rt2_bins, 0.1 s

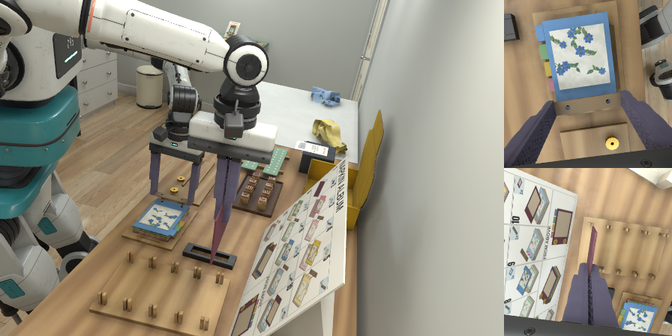R 498 -425 239, 0 0 -100, -96 29 0, 2. L 402 -104 59, -5 -5 -100, -93 36 3, 92. Base. Camera 426 -960 620, 18 86 -47, 98 -12 14

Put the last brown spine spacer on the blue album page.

0 128 128 128 128 128 128 255 128 128 127 128 128 128 85 128 128 128
